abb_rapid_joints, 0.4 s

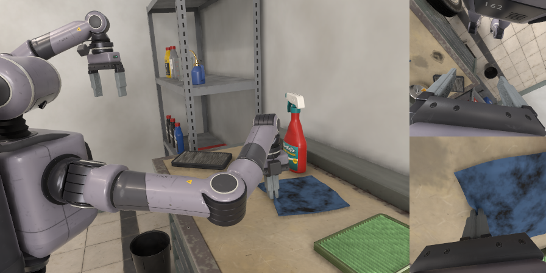R joints 62 77 -45 82 -103 105 -34, 409 -565 15, 2 -7 -100, 57 -82 7, 4. L joints 155 -17 -122 43 -14 110 -126, 335 -63 326, 0 0 -100, 0 100 0, 94. Torso joints 289. Camera -318 -740 421, 85 45 -29, 45 -89 -8
T_ROB_R: MoveAbsJ [61.9,77.3,-45.2,82.3,-102.7,105.0,-34.3], vmax, fine, tool0;
T_ROB_R: g_MoveTo 4.3;
T_ROB_L: MoveAbsJ [155.1,-16.7,-121.7,42.9,-13.6,109.6,-125.6], vmax, fine, tool0;
T_ROB_L: g_MoveTo 94.0;
Set_torso [289.2];

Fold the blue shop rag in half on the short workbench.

T_ROB_R: MoveAbsJ [60.4,80.2,-44.7,89.2,-99.5,105.0,-29.5], vmax, fine, tool0;
T_ROB_R: g_MoveTo 3.4;
T_ROB_L: MoveAbsJ [155.2,-16.7,-121.6,42.9,-13.6,109.6,-125.6], vmax, fine, tool0;
